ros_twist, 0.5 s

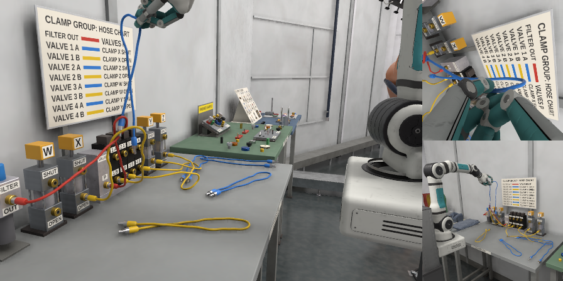R 644 144 505, 83 8 -56, 26 -93 25, 15, tips 0 -10 148, -20 7 93, 16 21 147, -6 8 146, 12 4 124. Base. Camera 159 806 393, 40 -89 -22, -91 -41 1

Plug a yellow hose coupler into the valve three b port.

twist: {linear: {x: 0.000, y: 0.000, z: 0.000}, angular: {x: 0.00, y: 0.00, z: 0.00}}
gripper: {position: 0.000}
thumb: {thumb_x: 0.000, thumb_y: 0.000, thumb_z: 0.000}
index: {index_x: 0.000, index_y: 0.000, index_z: 0.000}
middle: {middle_x: 0.000, middle_y: 0.000, middle_z: 0.000}
ring: {ring_x: 0.000, ring_y: 0.000, ring_z: 0.000}
little: {little_x: 0.000, little_y: 0.000, little_z: 0.000}
cmd_vel: {linear: {x: 0.000, y: 0.000}, angular: {z: 0.000}}
